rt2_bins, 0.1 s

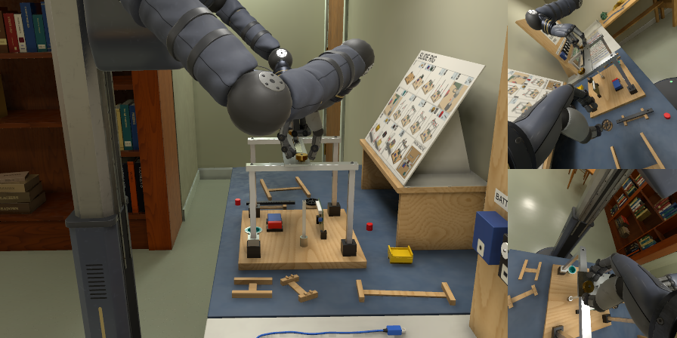R 362 -115 1078, 0 0 -100, -87 50 0, 32, tips 15 23 124, 24 70 126, 6 69 125, -10 40 66, -21 39 60. L 358 262 1042, 2 -14 -99, -14 98 -14, 33, tips 15 -23 124, 23 -70 125, 6 -71 125, -10 -40 66, -22 -39 59. Base. Camera 251 -1112 1362, 1 95 -30, 100 -2 -2

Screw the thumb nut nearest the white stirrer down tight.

0 128 128 128 128 128 128 171 128 128 128 128 128 128 128 128 128 128 128 128 128 128 128 128 128 128 128 128 128 168 128 128 128 128 128 128 128 128 128 128 128 128 128 128 128 128 128 128
